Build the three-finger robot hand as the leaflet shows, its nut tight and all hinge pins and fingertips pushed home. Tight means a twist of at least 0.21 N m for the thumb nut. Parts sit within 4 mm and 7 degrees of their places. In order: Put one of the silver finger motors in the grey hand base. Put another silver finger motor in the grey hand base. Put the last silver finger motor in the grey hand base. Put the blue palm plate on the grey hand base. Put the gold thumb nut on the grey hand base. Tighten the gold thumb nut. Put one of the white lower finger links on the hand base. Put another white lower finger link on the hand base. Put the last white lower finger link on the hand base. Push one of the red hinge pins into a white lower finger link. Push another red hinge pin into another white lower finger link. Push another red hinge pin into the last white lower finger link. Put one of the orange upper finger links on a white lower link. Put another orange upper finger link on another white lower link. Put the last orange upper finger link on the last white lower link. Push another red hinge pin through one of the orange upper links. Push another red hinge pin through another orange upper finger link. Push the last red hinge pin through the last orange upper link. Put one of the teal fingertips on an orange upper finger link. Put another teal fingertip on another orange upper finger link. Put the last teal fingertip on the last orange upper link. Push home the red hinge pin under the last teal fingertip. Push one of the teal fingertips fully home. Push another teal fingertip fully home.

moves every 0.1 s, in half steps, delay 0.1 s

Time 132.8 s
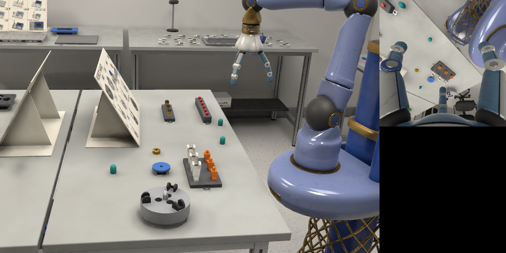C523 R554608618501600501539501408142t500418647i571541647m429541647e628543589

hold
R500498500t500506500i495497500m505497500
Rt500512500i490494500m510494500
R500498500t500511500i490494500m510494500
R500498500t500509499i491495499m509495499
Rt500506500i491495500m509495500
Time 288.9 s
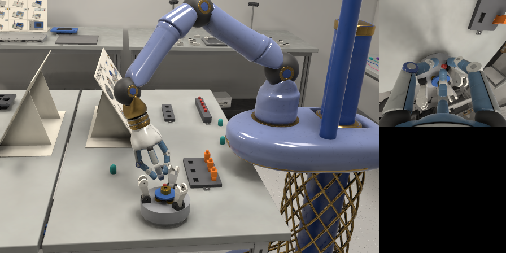C523 R485653529536593490589462475020t500482647i516509647m485509647e508549583

R500436500
R500438500
R499446498
R499458498
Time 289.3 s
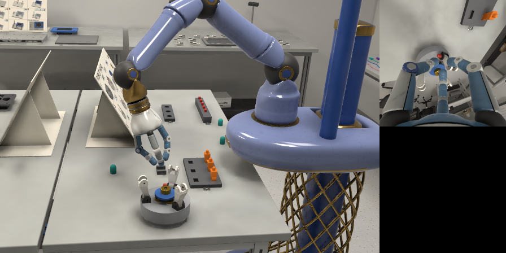C523 R485641529536593490589463475020t500482647i516509647m485509647e512543584

R500470500
R501482502
R498492501
R498496501
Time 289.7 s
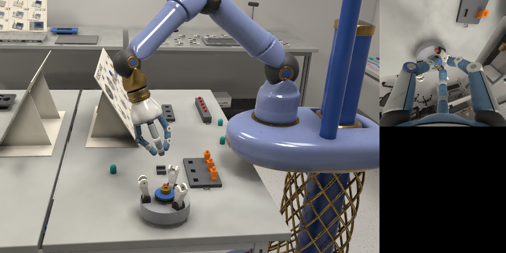C523 R485635529536593490589463475020t500482647i516509647m485509647e513541585

hold
hold
hold
B500503500
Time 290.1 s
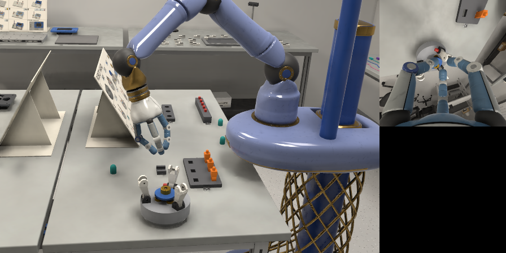C523 R485635529536593490589462475020t500482647i516509647m485509647e513541585

B501513500
B501524500
R501502495 B501530500
B500526500
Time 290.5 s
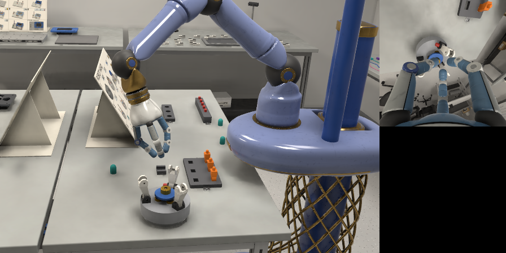C523 R486635520536593490589462475020t500482647i516509647m485509647e514541576

B500516500
hold
hold
hold
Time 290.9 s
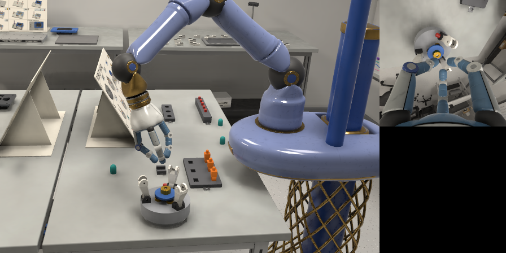C523 R486635517536593490589462475020t500482647i516509647m485509647e515541572

hold
R503500517506504499500
R508500537512510497500
R513500560517514497500
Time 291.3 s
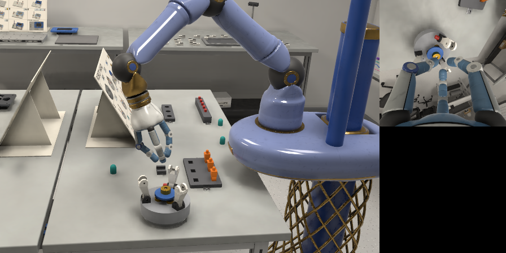C523 R487635520537593493588463470020t500482647i516509647m485509647e515540573

R517500579523518496500
R523502601530522496500
R526502617537528496500
R527504626541530499500
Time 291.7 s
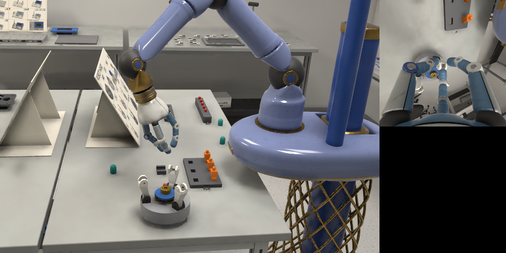C523 R491636540539592505580469449020t500482647i516509647m485509647e521534577

R524506626542530500500
R525508627545530501500
R528508628545528501500
R527508626544528504500
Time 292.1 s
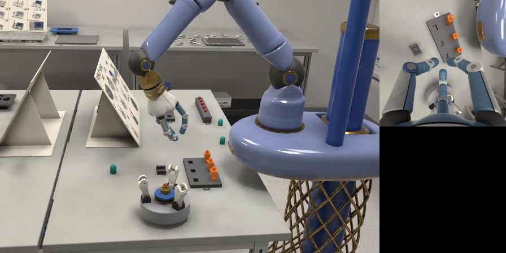C523 R497638566541588523567488427020t500482647i516509647m485509647e525530579

R525508627544528507500
R525508627544526511500
R526510629545526513500
R529512630545526513500
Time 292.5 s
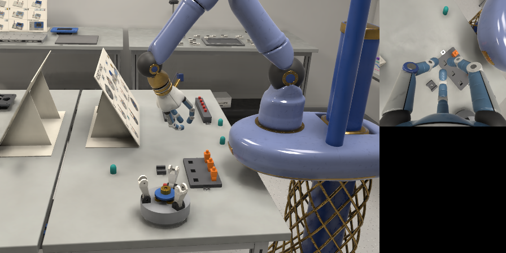C523 R502640592542582540550516415020t500482647i516509647m485509647e527528581

R530514631544524515500
R529514630545522517500
R529514630545522520500
R524516626543520521500
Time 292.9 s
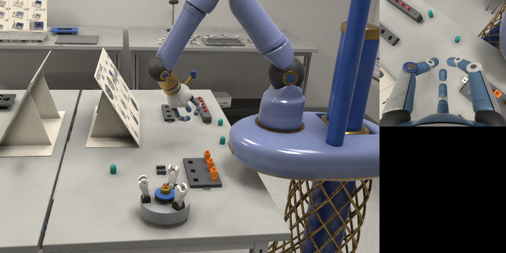C523 R508643619542572556531546417020t500482647i516509647m485509647e525530583

R525520627544520523500
R526522622544518523500
R528524621543516525500
R528528625543514528500
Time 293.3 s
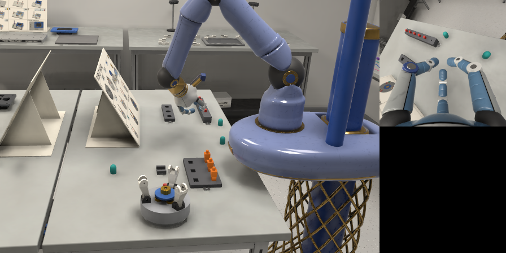C523 R513648645540559570510573432020t500482647i516509647m485509647e517537584

R528534625541512529500
R526540625537508527500e432592496
R523542619533506524500
R522546603523504519500
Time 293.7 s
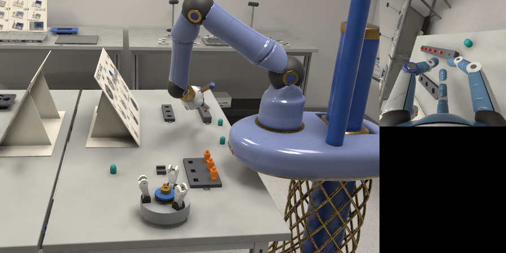C523 R519656671537547580490588453020t500482647i516509647m485509647e504555585

R522548583514502512500
R517542560
R509534539504498502500
R509526530
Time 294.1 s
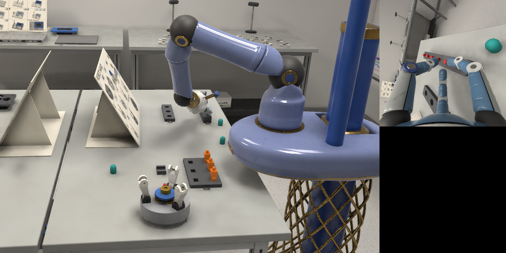C523 R522665685536543583485590459020t500482647i516509647m485509647e498569590

R509518527
R506510517
R502504508
hold
